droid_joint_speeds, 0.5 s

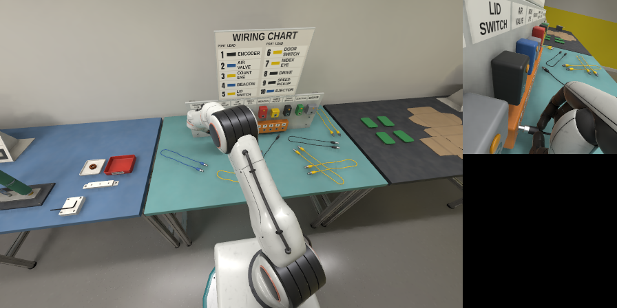R joints -20 48 78 -70 78 130, 759 67 882, 37 -7 -93, -17 -99 0, 0, tips 25 51 155, 26 78 156, 10 64 89, -15 61 79, -31 59 72. Torso joints 530. Base. Head -8 49. Camera 20 147 1594, 65 -9 -75, -14 -99 0

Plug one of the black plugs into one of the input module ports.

[-0.01, 0.00, 0.01, 0.00, 0.00, 0.01, 1.00, 0.000, -0.013, 0.006, -0.001, 0.012, 0.008, 0.000, 0.000, 0.000, 0.000, 0.000, 0.000, 0.000, 0.000, 0.000, 0.000, 0.000, 0.000, 0.000, 0.00, 0.00]
